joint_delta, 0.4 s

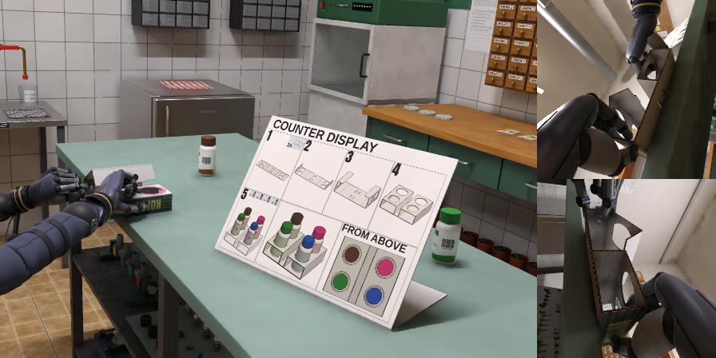R joints 15 36 -43 108 45 1 -58, 549 -49 39, 90 26 -34, -3 82 57, 19, tips 15 23 124, 15 71 125, 6 43 74, -10 40 66, -21 39 59. L joints -19 13 -15 107 -11 29 -28, 471 115 14, 100 -2 -7, -4 69 -72, 1, tips 15 -37 124, 16 -59 124, 7 -45 63, -10 -43 56, -22 -42 51. Torso joints 680. Base. Camera 139 -1373 510, 47 83 -29, 88 -47 6

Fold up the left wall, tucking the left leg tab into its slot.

R501500498497500499500498t500500500i500495499m500500499r500500500l500500499 L445540489585438414450508t500508501i500495501m500501504r500502504l501502503 B500500500
